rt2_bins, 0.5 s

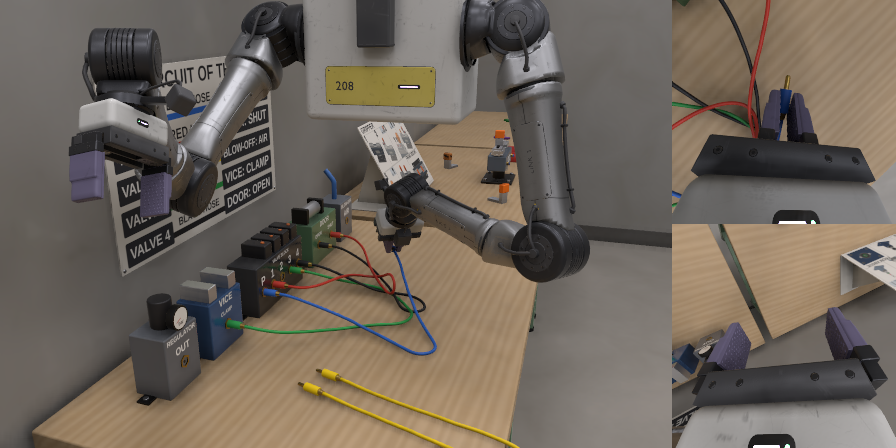R 636 -133 392, 44 20 -87, 90 -9 43, 94. L -85 -24 96, -48 -32 -81, -56 83 0, 13. Base. Camera 1179 352 585, -88 -36 -32, -37 93 -2

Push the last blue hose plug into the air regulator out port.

0 128 128 128 128 128 128 0 222 107 128 127 128 179 255 128 128 128
